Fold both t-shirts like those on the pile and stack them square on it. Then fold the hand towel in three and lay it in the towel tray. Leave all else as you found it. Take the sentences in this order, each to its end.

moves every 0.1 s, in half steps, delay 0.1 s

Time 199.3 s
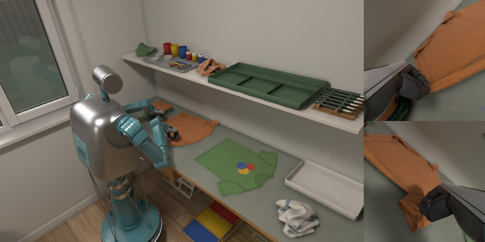C531 R462758611500600501587499549000t515548620i522553624m503553624e451737532 L435759678500600500423500436000t516454621i521440626m504448623e344721661

R488500477500494498500 L483500474502498498500
R487502473500496498500 L479500469
R485502471500496498500 L477502463500498500500
R486500469500494498500 L474502456502496498500
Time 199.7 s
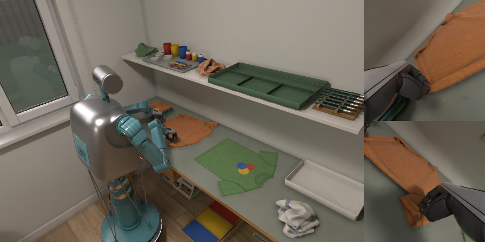C531 R459758606502600501585498552000t515548620i522553624m503553624e450738526 L431759673501600501424502435000t516453621i521440626m504448623e340722660

R484500466500494498500 L473504450
R483500460500494498500 L470504447500498500500
R484502456i497478488e505498454 L465502448500498500500
R487504461500496498500 L470500455
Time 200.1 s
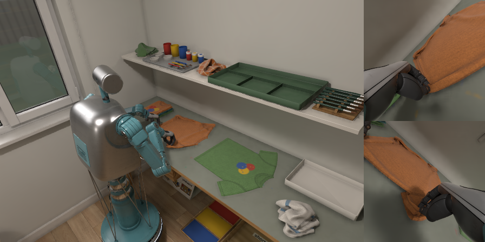C531 R456758598503600502583496555000t515548620i522553624m503553624e450739519 L425759662502600502426503433000t516453621i521440626m504448623e335725657

R490502469 L478500465500498498500
R493502482 L490502480
hold
R500500500 L500500500
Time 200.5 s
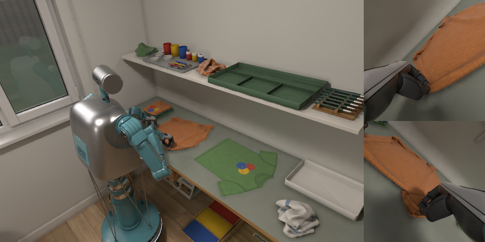C531 R454758593504600503582495557000t515548620i522553624m503553624e450738512 L421759656503600503427504432000t516453621i521440626m504448623e331727654

hold
L500500500
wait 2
R502488500500498502500 L500494500499500504500
R504472503 L500488500497500506500
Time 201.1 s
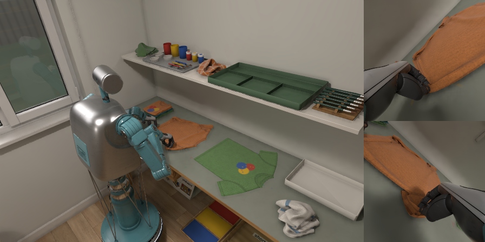C531 R454758593504600502582496557000t515548620i522553624m503553624e450738512 L421759656503600503427504432000t516453621i521440626m504448623e331727654

R508460510498496502500 L501484504495500507500
R515454517497496504500 L503482507492500509500
R522454523497496506500 L506482509490500510500e525488517
R529458530497496506500 L508484510490500510500e527486518
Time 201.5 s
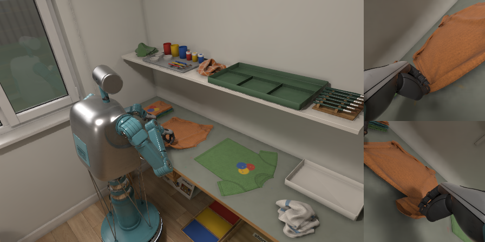C531 R457749595502600501581498559000t515548620i522553624m503553624e453737517 L421756657497600498427497432000t516453621i521440626m504448623e334726656

R543460541495494507500 L511486514489500512500
R555462552489492512500 L513488517487500516500
R566472560487490516500 L518490524484500517500
R570484567489488516500t506528483 L523492529484500517500
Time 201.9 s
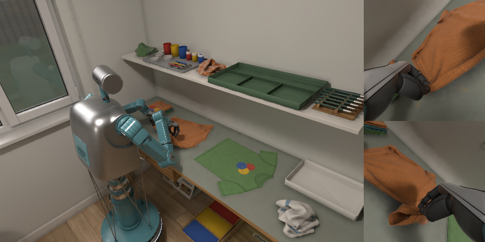C531 R466741604494600495578508562000t515548620i522553624m503553624e458734530 L423753660487599489428483433000t516453621i521440626m504448623e341723659

R570502567489488516500 L523498529484500517500
R565520564487490514500e531458551 L524504525482500519500
R556536558487490514500t506528483i497477488m502488494e535456539 L520510524482500519500
R549544550487490514500e530458532 L518514524484500517500
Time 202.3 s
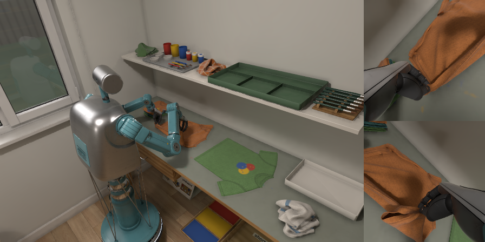C531 R478742616485598485572521567000t515548620i522554624m503553624e465725543 L427753664476595478431467436000t516453621i521441626m504448623e352720661

R539546540489494512500e527460528 L517518520487500514500m501510495
R528544532490496508500t506529482e524460521 L514518513490500510500
R523540519493496507500e520468514 L509516508492500509500
R516532511495496505500e508482510 L503512505495500507500i499529486
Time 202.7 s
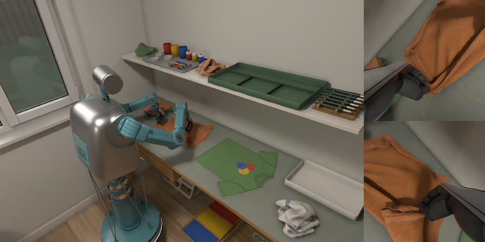C531 R486750625476594475565534568000t515548621i522554624m504554624e471716550 L430756668466589469435453440000t516454621i521441626m504448623e360717661

R507520505m501487493
L500502500
Rm503487494
Ri497476487
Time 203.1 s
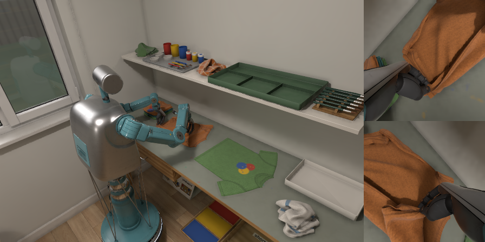C531 R488755626475593473563537568000t514549620i522554625m501552624e472713552 L430757668463587467436450441000t516454622i521441626m504448624e362716661

hold
hold
Ri496476487
hold
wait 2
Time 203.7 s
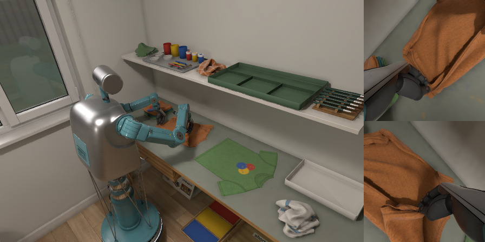C531 R488755626475593473563537568000t517548621i523554625m508554625e472713552 L430757668463587467436450441000t516454622i521441626m504448624e362716661

R500500500500500502500
hold
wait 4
R500500500m497486492
hold
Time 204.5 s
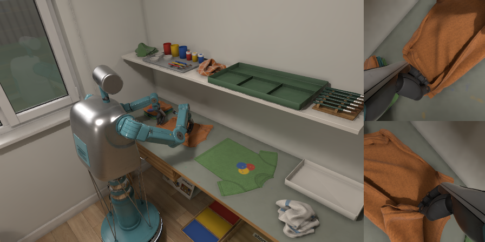C531 R488755626474593473563538568000t516548621i522554625m508554625e472713552 L430757668463587467436450441000t516454622i521441626m504448624e362716661

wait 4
R509504504498500502500 L502502500498500502500
R518508510495498503500 L502504502
R522508514495498503500 L502504502498500502500
R522508514495498503500 L502502502498500502500
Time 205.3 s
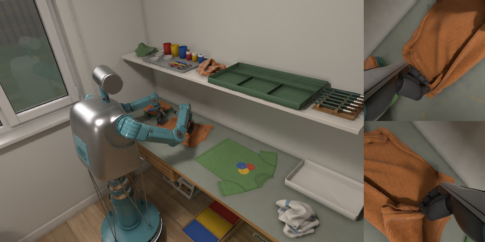C531 R489755627473592471562539568000t516548621i522554625m508554625e472712554 L430758668462586466437449442000t516454622i521441626m504448624e362716661

R522508514495498503500 L502502502498500502500
R520510514497498504500 L502504502498498502500
R511506508497498504500
L502500500500500502500
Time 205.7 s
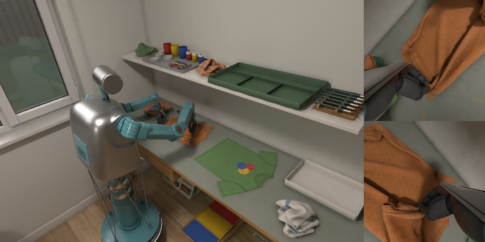C531 R494757630471590467560544567000t516548621i522554625m508554625e471707560 L431758669461585464438447442000t516454622i521441626m504448624e363716661

hold
R502500500500500498500
hold
R500500500
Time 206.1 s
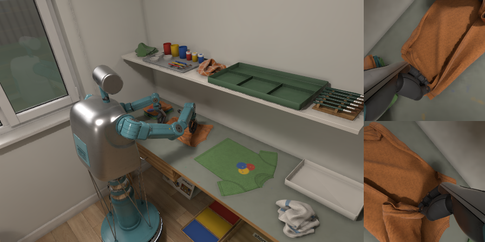C531 R495757630470590467559545567000t516548621i522554625m508554625e471706561 L431758669461585464438447442000t516454622i521441626m504448624e364715660

R500500500t503524487i497479489m497488493 Lt503474485i499525488m501508495
R504500501t501509496i498489495m497494496 L504500503t501489496i500515495m500502499
R505496505t500488503i499504500m498505500 L507498505t499510502i500500499m500492501
R507494505t500485504i499506501m500506500 L507496507t498513503i500498500m500492502
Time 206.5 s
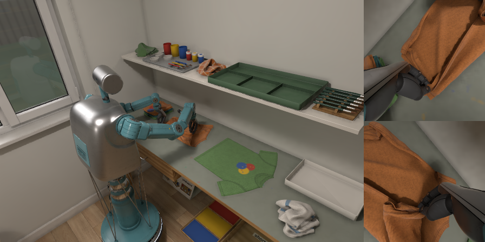C531 R495757630471590467559544567000t515548621i522554625m505555625e471706561 L431758669461585464438447442000t517454622i521441626m504448624e364715660

R507494505t501483504i499506501m500506500 L505494507t498515503i499497500m500490502
R507492507t500485501i500510500m500509500 L507492505t499514501i500491500m500490501
Rt500491500 L506492503t500508500i500493500
hold
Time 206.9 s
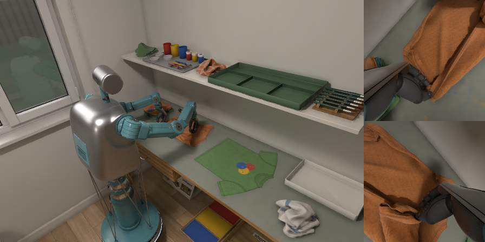C531 R496756631471590467559544567013t515533625i521561626m504561625e471704563 L432757670461585464438447442014t515468625i521439626m504438626e366714661

R500500500t500499500
hold
hold
hold
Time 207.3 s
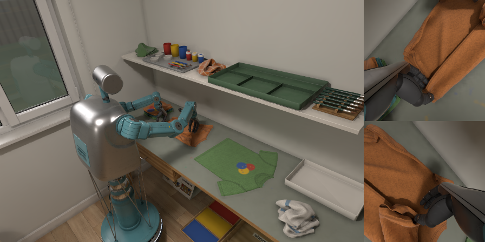C531 R497756632471590467559544567026t515526625i521568625m504567625e471703564 L433757671461585464438447442026t515474624i521433625m504433626e366714661

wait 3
R503492505505500497500 L505492505503500494500
R504482509512500492500t500499500m500501500 L510482510508500491500t500501500i500499500m500499500
R506472511517500485500 L515470515511500488500
R510466512520500481500i500501500m500501500 L519464516513500484500i500499500
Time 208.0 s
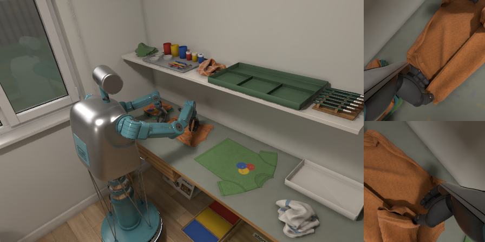C531 R498753634475593472561538570027t515526625i521568625m504568625e472704562 L434754672464587467436451441027t515474624i521432626m504432626e366714661

R514462513522500480500 L521460516518500479500
R516462511522500480500t500499500m500501500 L521460518521500478500t500501500i500499500m500499500
R517458509522500480500 L523460517521500478500
R515458507522500482500 L521462516518500479500
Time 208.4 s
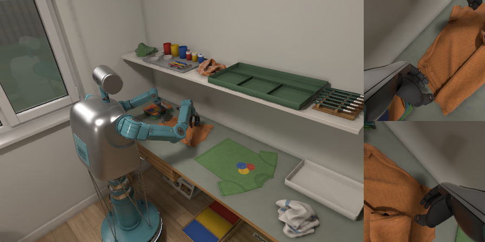C531 R501745637489599487565517574028t515525624i521569625m504569625e474708556 L439746676478595479430470435029t515475624i521431626m504431626e364713663

R513464505520500483500 L518470514516500483500
R511474504514500489500 L515478509513500486500
R508486502507500493500 L509488504508500491500
L504496501
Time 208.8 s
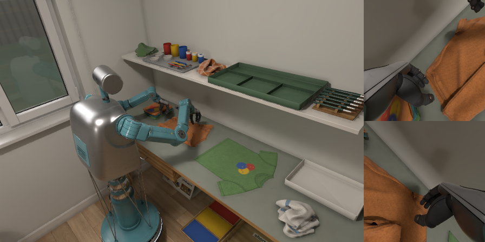C531 R504739638499600500566501575029t515525624i521569625m504569625e476710551 L444740679490599490427485433029t515475624i521431626m504431626e362712664

hold
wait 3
L500502500
hold
L500502500
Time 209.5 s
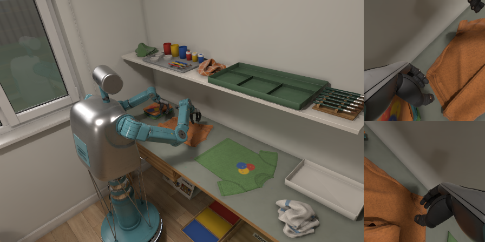C531 R504738638500600500566500575029t515525624i521569625m504569625e476710550 L444740679490599490427486433029t515475624i521431626m504431626e362713664

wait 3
R500498500 L500498500
Re509502498 Le503502507
R500498500e512512500 Le504510511
Re514522503 L500500500e508520512
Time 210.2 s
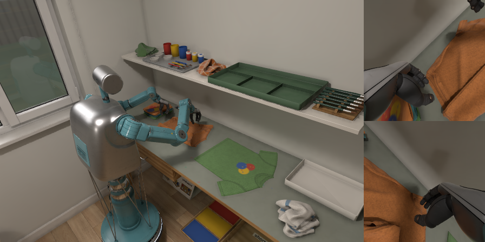C531 R504738638500600500566500575029t515525624i521569625m504569625e477710550 L444740679490599490427486433029t515475624i521431626m504431626e362713664

Re513526507 Le512524513
Re515526507 Le511524514
Re515528507 Le513524515
Re515526509 Le514524513
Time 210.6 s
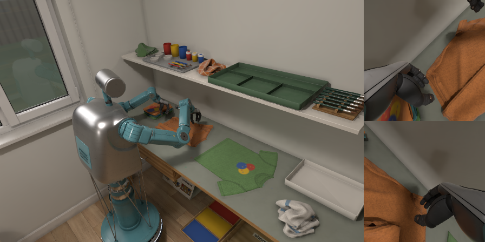C531 R504738638500600500566500575029t515525624i521569625m504569625e479715551 L444740679490599490427486433029t515475624i521431626m504431626e364718667

R500500500e513522509 L500502500e512520511
R500502500e509516506 Le509514508
hold
hold
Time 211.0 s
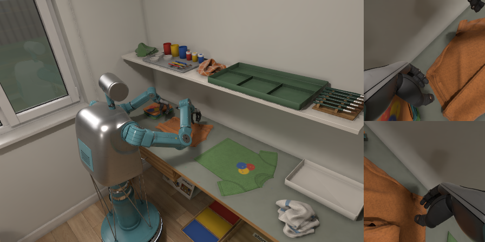C531 R504738638500600500566500575029t515525624i521569625m504569625e482720553 L444741679490599490427486433029t515475624i521431626m504431626e366722669

R498500500
hold
hold
hold
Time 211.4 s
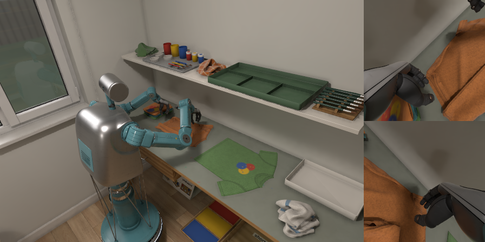C531 R504738638500600500566500575029t515525624i521569625m504569625e482720553 L444740679490599490427486433029t515475624i521431626m504431626e366722669

R517506509502506498500 L513506509502502498500i500501500m500501500
R533514521502514498500 L525512517505504497500t500499500
R551524532503524496500 L537520528505506495500t501495499i500504499m500502499
R564530539503530494500 L544524533508508491500t500498500i500503500m500503500
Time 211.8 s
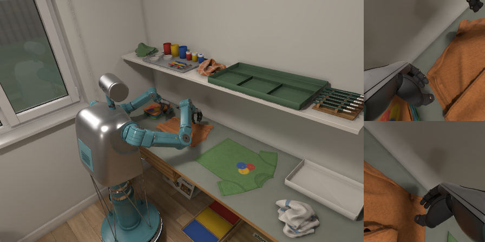C531 R508740640501600501570499572029t515525624i521569625m504569625e481719555 L446742681491599492426488434029t515475624i521432626m504431626e367722669

R571532542505532493500 L548526534508508489500t500495499i500503499m500502499
R572530541506530491500 L549524532508506489500t501488497i499507498m500504499
R561524534505526493500 L541520528508506491500t501500500i500501500m500501500
R544516525505520495500 L532514523t501494498i500504499m500503499
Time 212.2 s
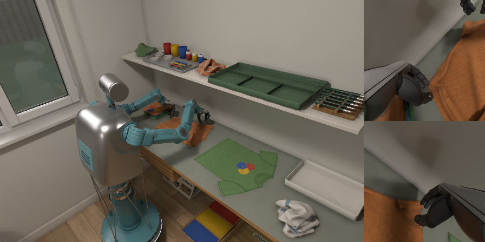C531 R522746648505600503583494555029t515525624i521569625m504569625e478714565 L456747688497600497422496437017t515468623i521437624m504435625e371722668

R524508513503512496500 L518508514503502496500t499505502i500498502m500500501
Lt500498500i500501500m500501500
Lt499505502i500497501m500499501
hold
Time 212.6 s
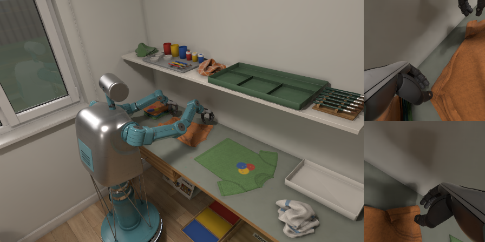C531 R528748652507600504588492547029t515525624i521569625m504569625e475709571 L461749691499600499421499439016t516468623i521437625m504436625e373721667

hold
R502506500 L500506500t500501500
R502516500 L500514500
R500518502 L500518500
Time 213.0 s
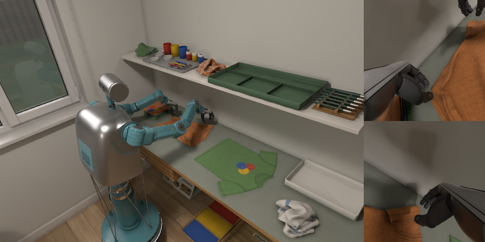C531 R528749652507600504588492546029t515525624i521569625m504569625e475710570 L461749691500600500421500439020t515471625i521436625m504436625e373721667

R500514502 L500514498
R500508500 L500508498
R500508498 L500506500
R500508500 L500508500
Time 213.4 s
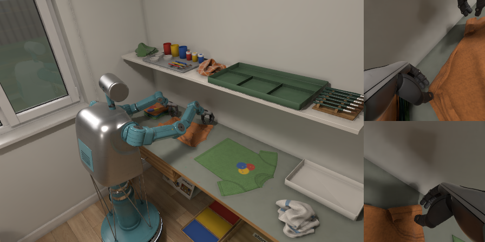C531 R528752652507600504588492546029t515525624i521569625m504569625e474710571 L461752691500600500421499439020t515471624i521436625m504436625e372723666

R502508500 L500508500
L500506500
hold
hold
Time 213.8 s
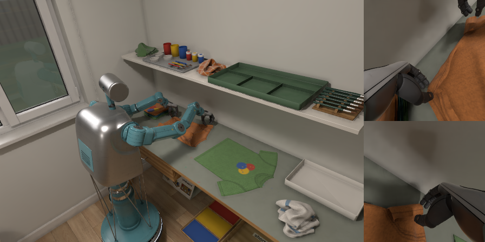C531 R528753652507600504588492546029t515525624i521569625m504569625e474711571 L461753691500600500421499439020t515471624i521436625m504436625e372723666

hold
R498500500t500501500 L500502500t500498500i500501500m500501500
R498500498t501509498i500495499m500497499 L498504500t501492498i500505499m500503499
Rt500503500i500498500m500498500 L498504498t500498500i500502500m500502500
R498500498t500504500i500496500m500495500 L498502498t501490497i500506498m500504499
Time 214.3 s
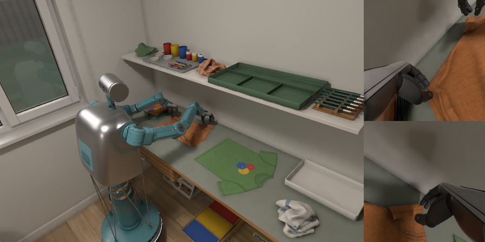C531 R528753652507600504588491547022t516529624i521566625m504567625e474711571 L461754691499600500421499439014t516466624i521438625m504437625e372723666

R498500498i500497501 L498500498t499502501i500501500m500501500
R499500496t500503500i500496500m500495500 L498500498t500498500i500502500m500501500
R499500496t500503500i500495500m500495500 L498500498t501490497i500507498m500504499
R496502497t500503500i500495500m500495500 L498500498t500499501i500502501m500504501
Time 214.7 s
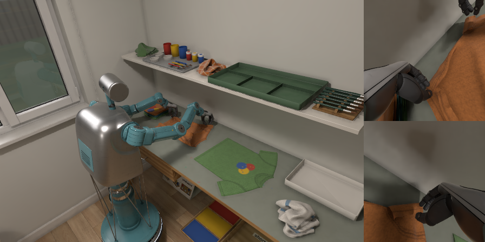C531 R528753651507600504588491547016t516531624i521562625m504562625e475712570 L460754691500600500421499439009t516464623i521441625m504439625e372724666

R496502497t499503500i500495500m500495500 L496500497t499500501i500501501m500504500
R498500498t499504500i500495500m500495500 L496500497t499502502i500501501m500504500
R498500498i500494500m500495500 L498500498t499498501i500504500m500505500
Rt500504500i500494500m500495500 Lt500497500i500504500
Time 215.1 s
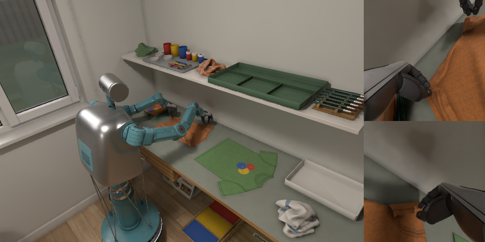C531 R527753651507600504588491546005t515536624i521556626m504556625e475713569 L460754690500600500421500439002t515461624i521445625m504445625e371724666

Rt500504500i500495500m500495500 L500504498t500496500i500504500m500504500
R502502500t500504500 L500506498t501489496i499507497m500503498
Rt500504500 L500506500t503475489i499516493m500508496
R500502500t500503499i499496498m500499499 Lt505464479i498524487m501512493
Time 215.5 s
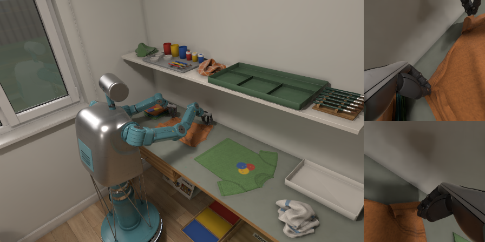C531 R527753650507600504588492546000t515540624i522551626m504551625e475713569 L460755690500600500421499439000t515457624i521448625m504450624e371725666

Rt502516494i498488495m500495497 Lt506463478i496525486m501512494
Rt504529486i498480490m500490495 Lt506471481i495519488
Rt506538478i497474485m501487493 Lt507476484i497519489m502509495
Rt507536478 Lm501510494
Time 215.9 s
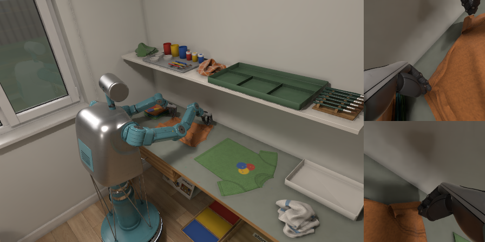C531 R527754650507600504588492546000t513544623i520550625m503547624e475713569 L460755690500600500421499439000t514444619i521455622m504452624e371725665

R502500500500498500500t507533480m502490494 L502500500t506478485i497517490
R505500505500492500500t505521489i498484491m501495496 L506498503500496500500t504489494i498510495m500505497
R511500508500484500500t502503499i499498498m500503500 L511498508502492500500t502507502i500498500m500497500
R512500511500474500500t502488502i500511501m500511501 L514496513502486500500t501521506i500486503m500489502
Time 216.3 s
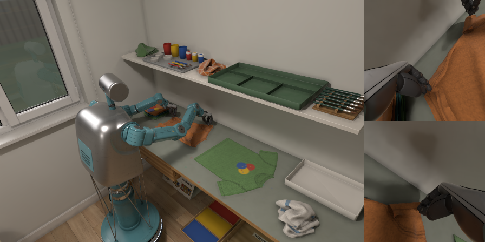C531 R528754651507600504586492550000t513547622i521550625m504548624e475713569 L461755690500600500422499437000t515444619i522454623m504452624e371724665

R514502511500470500500t502491502i500505500m501507501 L514496513500484498500t501518506i499491503m500493502
R511500508500468498500t501487502i500508500m500510501 L511498508500484498500t501523506i500487502m500489502
R505502505502468498500t500492501i500506500 L505502507500484500500t501524506i500487502m500489502
R502510500502470500500m500505500 L504508503500486500500t501524507
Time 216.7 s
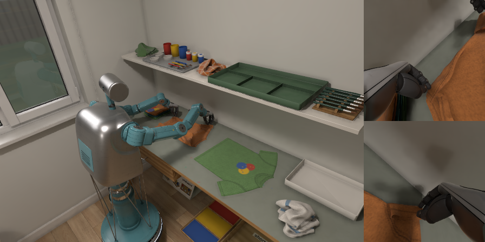C531 R530754653507600506573491568009t515535624i521559625m504559625e476710569 L463755693500600500430500429000t514445617i522451622m504448622e375723664

R502516500500472500500 L502514500500488500500
R500518500500476500500 L500518502500490500500
R500514502500484500500 L500514502500494500500
R500510500
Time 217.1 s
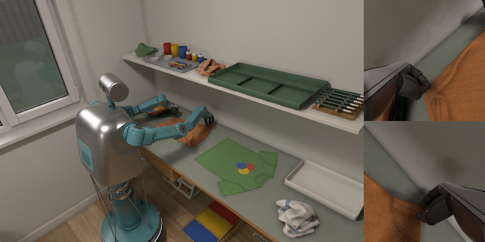C531 R530757653506600507559491580016t515532624i521562625m504562625e477710568 L463757693500600500436500423000t514445616i522450621m504447622e377724662

R500502500500498500500
L500502500
hold
hold
